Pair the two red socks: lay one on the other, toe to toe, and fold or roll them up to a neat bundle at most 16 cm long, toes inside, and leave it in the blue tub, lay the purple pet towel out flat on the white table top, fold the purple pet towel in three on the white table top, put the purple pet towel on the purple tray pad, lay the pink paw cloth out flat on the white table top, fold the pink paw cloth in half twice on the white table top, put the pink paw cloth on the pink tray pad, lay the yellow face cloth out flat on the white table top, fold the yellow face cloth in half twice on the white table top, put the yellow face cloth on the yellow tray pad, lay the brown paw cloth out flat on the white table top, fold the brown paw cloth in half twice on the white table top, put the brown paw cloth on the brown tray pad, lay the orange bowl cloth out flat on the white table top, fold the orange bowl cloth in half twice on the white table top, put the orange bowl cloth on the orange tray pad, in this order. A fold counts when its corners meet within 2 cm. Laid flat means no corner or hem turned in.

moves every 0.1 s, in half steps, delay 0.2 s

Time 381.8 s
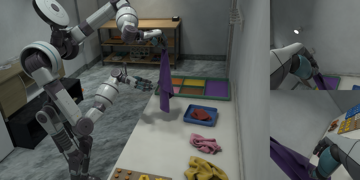C527 R512683630596526505505500400050t521523653i530593655m506593655e400724576 L539618629552582524426558466000t524443651i530433653m506435655e469557716

hold
hold
hold
hold
hold
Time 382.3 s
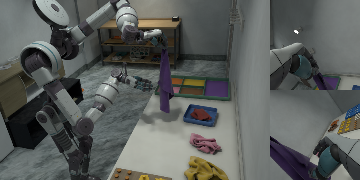C527 R512683630596526505505500400050t521523653i530593655m506593655e400724576 L539618629552582524426558466000t524443651i530433653m506435655e469557716

hold
hold
hold
hold
hold
hold
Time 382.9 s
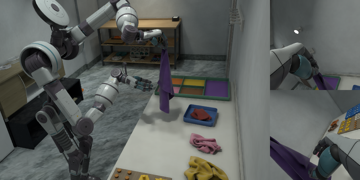C527 R512683630596526505505500400050t521523653i530593655m506593655e400724576 L539618629552582524426558466000t524443651i530433653m506435655e469557716

hold
hold
hold
hold
hold
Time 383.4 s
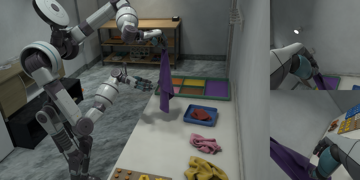C527 R512683630596526505505500400050t521523653i530593655m506593655e400724576 L539618629552582524426558466000t524443651i530433653m506435655e469557716

R507500505500502500500
R514500510500504500500t500502500i500498500m500499500
R522500512500506500500t500503500i500497500
R529500513500508500500t500501500i500498500m500498500
R533500513500510500500t500502500i500498500e530492531
R534502508500510500500t500508499i500494499m500497499
R535502504500510500500t500502500i500499500m500498500
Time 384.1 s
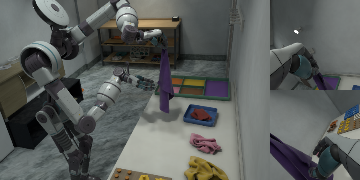C527 R517682632597526500500500400046t522525653i530591655m506592655e405723583 L539618629552582524426558466000t524443651i530433653m506435655e469557716

R536500498500510500500t500505499i500496499m500497499
R533504494500510500500t500497500i500502500m500500501e524486520
R533508490500510500500
R532508488500508500500t500497501
R529508483
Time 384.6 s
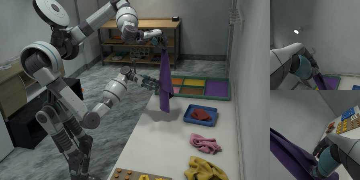C527 R527683632596526490490500400039t522529652i530587654m506589654e411720589 L538618629552582524426558466000t524443651i530433653m506435655e469557716

R523504478500502500500
R512502476m500500499e505496483
R504500479
R501500482
R500498490
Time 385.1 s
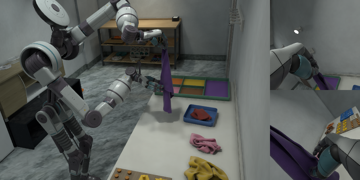C527 R533685627596526487487500401042t521527653i530589654m506590654e413719587 L539618629552582524426558466000t524443651i530433653m506435655e469558716

R499500496
hold
hold
hold
hold
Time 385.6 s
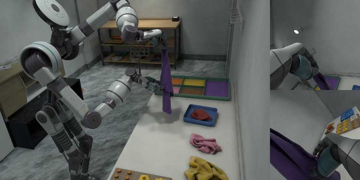C527 R533685625596526488487500401042t522527653i530589654m506590654e413719586 L539618629552582524426558466000t524443651i530433653m506435655e469558716

hold
hold
hold
hold
hold
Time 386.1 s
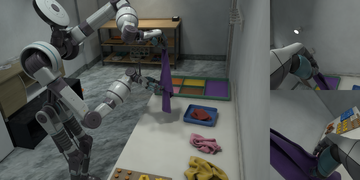C527 R533685625596526488487500401042t522527653i530589654m506590654e413719586 L539618629552582524426558466000t524443651i530433653m506435655e469558716

hold
hold
hold
hold
hold
hold
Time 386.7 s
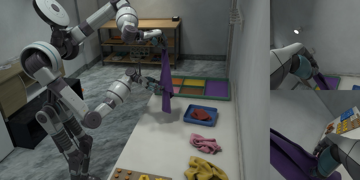C527 R533685625596526488487500401042t522527653i530589654m506590654e413719586 L539618629552582524426558466000t524443651i530433653m506435655e469558716

hold
hold
hold
hold
hold
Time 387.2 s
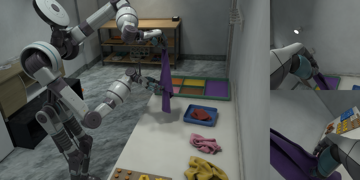C527 R533685625596526488487500401042t522527653i530589654m506590654e413719586 L539618629552582524426558466000t524443651i530433653m506435655e469558716

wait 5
Rt500502500i500499500m500499500
Rt500504500i500496500m500496500
Rt500505500
R502500500t500505500i500496500m500496500
Rt500505500i500495500m500495500
hold
Rt500505500i500495500m500495500
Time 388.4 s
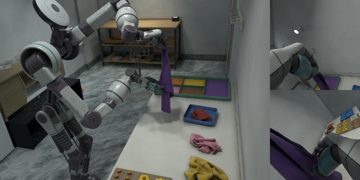C527 R533685625596526488487500401033t522532653i530584654m506585654e413719586 L539618629552582524426558466000t524443651i530433653m506435655e469558716

Rt499507500i500493500m500493500
R502500500t499504500i500496500m500496500
Rt500504500i500496500m500496500
Rt500505500i500495500m500496500
hold
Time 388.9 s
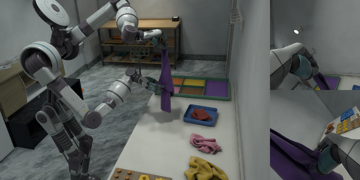C527 R533685625596526488487500401018t521539653i530577654m506577654e413719586 L539618629552582524426558466000t524443651i530433653m506435655e469558716

Rt500505500i500495500m500495500
Rt500506500i500494500m500495500
Rt500506500i500494500m500495500
Rt500507499i500493499m500495500
Rt499503499i500491499m500494500
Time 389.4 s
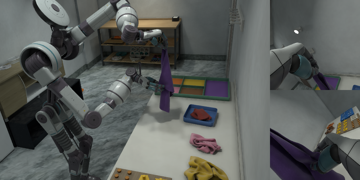C527 R533685625596526488487500401009t522543654i530572655m506572655e413719586 L539618629552582524426558466000t524443651i530433653m506435655e469558716

Ri500496499m500493499
Rm500492499
Rm500492499
Rt500515496i499489497m501496498
Rt502527491i499481493m501493495
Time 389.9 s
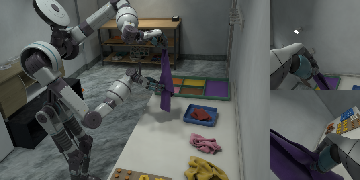C527 R533685625596526488487500401007t522541655i530569656m505566656e413719586 L539618629552582524426558466000t524443651i530433653m506435655e469558716

Rt503538485i499474490m501490493
Rt503538484i499475489m501488493
R496498499
R489498494
R482496489
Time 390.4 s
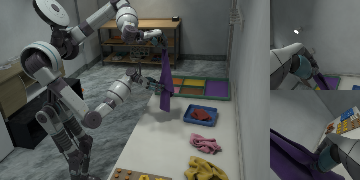C527 R533685625596526488487500401004t521542654i527566655m505566655e413719586 L539618629552582524426558466000t524443651i530433653m506435655e469558716

R477494484
R474492480496498503500
R474492478491494506500e487502460
R474490476483492507500
R475486474479492508500t504538485
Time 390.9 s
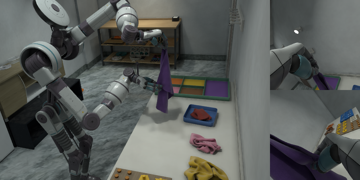C527 R528683621596527488488498401004t521542654i528566655m505566655e409721580 L539618629552582524426558466000t524443651i530433653m506435655e469558716

R477486475479490510500
R482486477481490509500e495490446
R486490480483492507500
R489492484487494506500
R494496491
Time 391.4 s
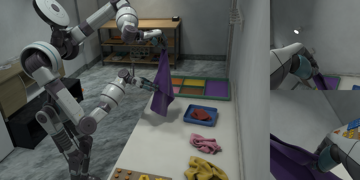C527 R522680615594532491497480402004t522542655i528566655m505566655e407719567 L538618629552582524426558466000t524443651i530433653m506435655e469558716

hold
hold
hold
hold
hold
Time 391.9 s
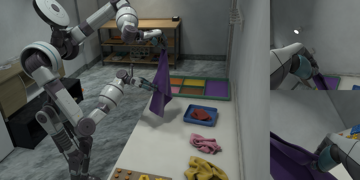C527 R521679614594534491500476403004t522542655i528566655m505566655e407718565 L539618629552582524426558466000t524443651i530433653m506435655e469558716

hold
hold
hold
hold
hold
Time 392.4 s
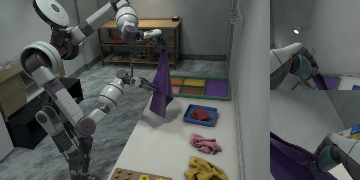C527 R521679613594534491500476403004t522542655i528566655m505566655e407718565 L539618629552582524426558466000t524443651i530433653m506435655e469558716

R505502505504502497500
R512508510509504494500
R521514519515508493500
R527516526521510490500
R530514533522512488500e517504562
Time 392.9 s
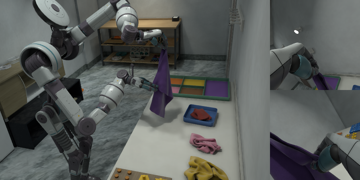C527 R522680615594532491497481402004t522542655i528566655m505566655e407719570 L538618629552582524426558466000t524443651i530433653m506435655e469558716

R529514536523512490500
R527510536517508493500
R524510534511504496500
R519506529e515494528
R512502522
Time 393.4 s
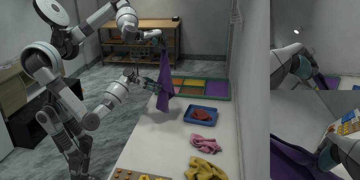C527 R530684623596526488488499401004t521542654i528566655m505566655e411720585 L539618629552582524426558466000t524443651i530433653m506435655e469558716

R506500511
hold
hold
hold
R500500502t505537485m501488494
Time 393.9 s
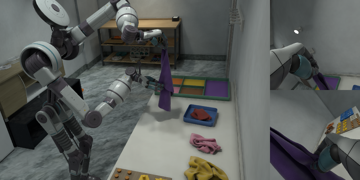C527 R532684627596526488487500401004t521542654i528566655m505566655e413719588 L539618629552582524426558466000t524443651i530433653m506435655e469558716

R501500504t503526490i502486494m501496496
R499500506t501505497i502505499m500509499
R499500508t500489499i501518499m500517500
R499500508t500486499i500519499m500518500
R499500508t500484500i500518499m500514500
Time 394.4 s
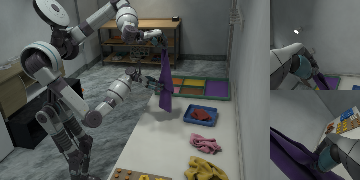C527 R532684628596526488487500401008t522543653i530570655m506572654e413719589 L539618629552582524426558466000t524443651i530433653m506435655e469558716

R499500506t500493500i500507500m500505500
R499502504t500499500i500501500
hold
Ri500498500
Rt500501500
